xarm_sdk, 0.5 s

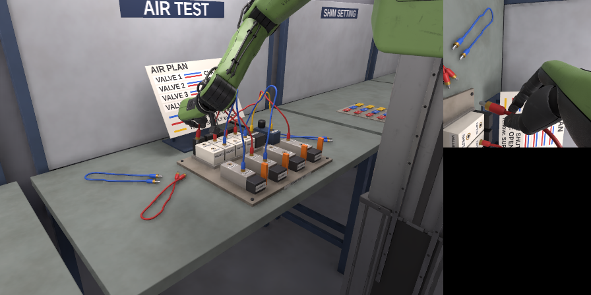R 153 -554 1067, -59 -51 -62, 64 -76 1, 0, tips 20 37 125, 21 56 127, 6 33 91, -11 42 110. Base. Camera 574 213 1361, -50 -77 -39, -84 55 0
arm.set_servo_cartesian([152.6, -553.9, 1067.0, 179.0, 51.5, 39.4])
arm.set_gripper_position(0)
arm.move_thumb(19.5, 37.4, 125.1)
arm.move_index(20.6, 56.3, 126.5)
arm.move_middle(5.6, 33.3, 91.3)
arm.move_ring(-11.5, 41.9, 109.9)
base.move(0.0, 0.0, 0.0)

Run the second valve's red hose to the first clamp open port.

arm.set_servo_cartesian([129.6, -550.5, 1050.1, 181.6, 51.5, 38.3])
arm.move_thumb(19.5, 40.4, 124.3)
arm.move_index(20.5, 53.9, 125.8)
arm.move_middle(5.6, 33.2, 91.3)
arm.move_ring(-10.9, 40.6, 108.5)
